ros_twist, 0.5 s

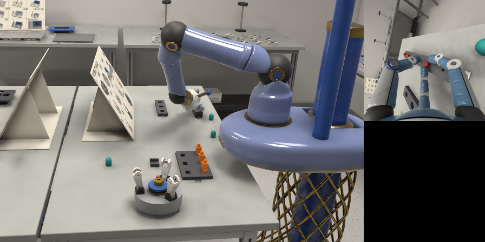R 220 -451 867, -45 -78 -44, 22 38 -90, 20, tips 0 -18 147, 16 8 146, -15 9 147. Base. Camera 559 1284 1526, -14 -91 -39, -99 14 4

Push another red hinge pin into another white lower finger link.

twist: {linear: {x: 0.000, y: -0.006, z: -0.001}, angular: {x: 0.00, y: 0.00, z: 0.00}}
gripper: {position: 0.021}
thumb: {thumb_x: 0.000, thumb_y: 0.000, thumb_z: 0.000}
index: {index_x: -0.002, index_y: 0.003, index_z: 0.001}
middle: {middle_x: 0.000, middle_y: 0.000, middle_z: 0.000}
cmd_vel: {linear: {x: 0.000, y: 0.000}, angular: {z: 0.000}}
